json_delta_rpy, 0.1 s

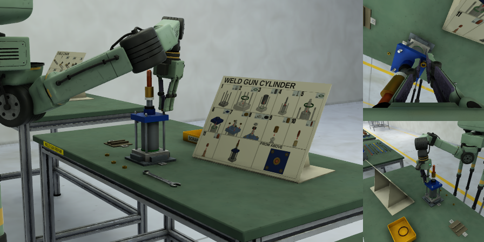R 702 38 182, -7 7 -99, 42 -90 -10, 13. Base. Camera -193 -1353 408, 56 81 -17, 82 -57 0

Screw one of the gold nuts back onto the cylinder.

{"arm": {"position": {"x": -0.4, "y": 0.1, "z": -0.9}, "grip": 0.08}}
